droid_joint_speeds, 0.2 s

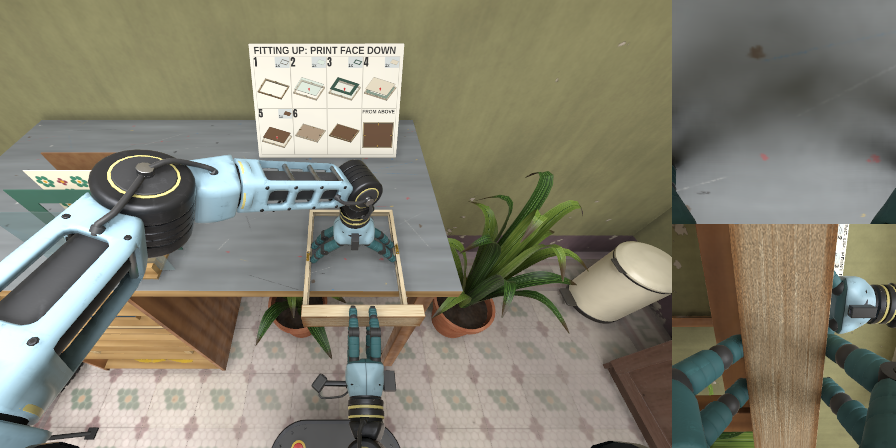R joints -6 26 -76 102 -94 -78 104, 332 -53 867, 100 -1 1, -1 1 100, 47, tips 19 -31 131, 19 32 131, -19 32 131, -19 -31 130. L joints 86 -1 -112 65 -85 68 -25, 487 -38 863, 0 0 -100, 0 -100 0, 112, tips 19 91 116, 19 -87 119, -19 -87 119, -19 91 115. Torso joints 737. Base. Head 0 51. Camera 125 -2 1431, 62 0 -78, 0 -100 0

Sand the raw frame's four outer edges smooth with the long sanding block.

[0.07, -0.79, -0.08, -0.65, -0.10, -0.04, -0.15, 0.71, 0.000, 0.000, 0.000, 0.000, 0.000, 0.000, 0.000, 0.000, 0.000, 0.000, 0.000, 0.000, 0.00, 0.00, 0.00, 0.00, 0.00, 0.00, 0.00, 0.00, 0.000, 0.000, 0.000, 0.000, 0.000, 0.000, 0.000, 0.000, 0.000, 0.000, 0.000, 0.000, 0.000, 0.000, 0.000, 0.00, 0.00, 0.00]
